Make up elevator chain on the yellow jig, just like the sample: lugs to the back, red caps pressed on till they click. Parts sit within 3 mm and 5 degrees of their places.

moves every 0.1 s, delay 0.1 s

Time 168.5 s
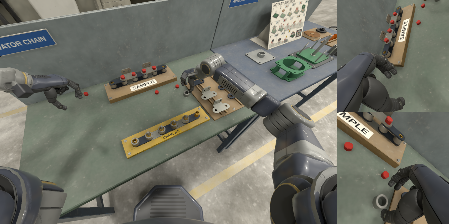C555 R527630382500600500457500590049t515515624i524579625m506579625r490540566l478539560e591588301 L409598330500600500457500410049t515485624i524421626m506421626r490460566l479461560e374562234 E500554

R501506499e498499499
R502513499
R502519499
R501522499
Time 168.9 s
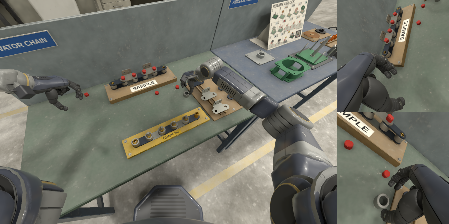C555 R527635382500600500457500590049t515515624i524579625m506579625r490540566l478539560e591590300 L409600330500600500457500410049t515485624i524421626m506421626r490460566l479461560e374563234 E500554

R500518500
R501513499
R501506499
R501501499500500500500
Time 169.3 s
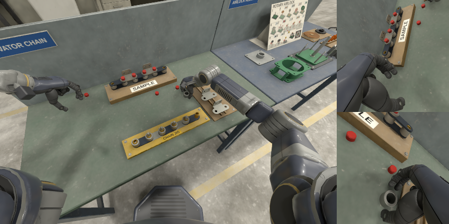C555 R527643382500600500457500590049t515515624i524579625m506579625r490540566l478539560e589594298 L409600330500600500457500410049t515485624i524421626m506421626r490460566l479461560e374563234 E500554

hold
R501499499
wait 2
Rt500506500i500495500m500495500
hold
Ri500495500m500495500
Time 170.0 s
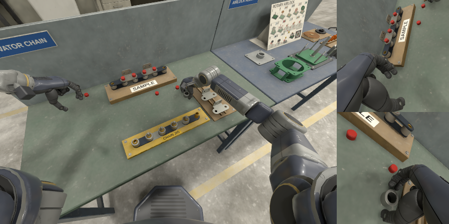C555 R527643382500600500457500590047t515516624i524578626m506578625r490540566l478539560e589594298 L409600330500600500457500410049t515485624i524421626m506421626r490460566l479461560e374563234 E500554

Rt500504500i500495500m500495500
Rt500504500i500495500m500495500
Rt500504500i500494500m500495500
Rt500504500i500494500m500495500
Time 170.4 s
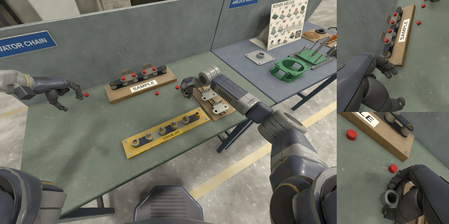C555 R527643382500600500457500590034t515522624i524571626m506571625r490540566l478539560e589594298 L409600330500600500457500410049t515485624i524421626m506421626r490460566l479461560e374563234 E500554

Rt500505500i500494500m500495500
Rt500499500i500499500m500498500
Rt501510497i499495498m500496498r500500499l501500499
Rt502520494i498491497m500492496r500500497l501500497
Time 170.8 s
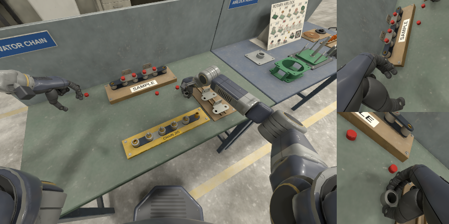C555 R527643382500600500457500590029t515523625i524567626m506567625r490540566l479539559e589594298 L409600330500600500457500410049t515485624i524421626m506421626r490460566l479461560e374563234 E500554

Rt503528491i498487496m500489495
R501496499t502526492r500500497
R501490499t502522494i498488497m500491497r500500497l501500498
R501482496t501517496i498490498m500493498l501500498
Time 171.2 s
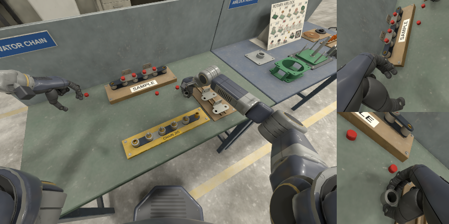C555 R527642382500600500457500590026t515525624i524567625m506566625r490540563l479539557e589594298 L409600330500600500457500410049t515485624i524421626m506421626r490460566l479461560e374563234 E500554

R502475491r500500497l500500498
R504472485t502519495i499489497m499492497r500500497l500500498e512490497
R506475477t502521494i499488496m499491496l500500498e516492493
R508481468t502524493i498486496m500489496r500501497l500501498e519499486 L501499498
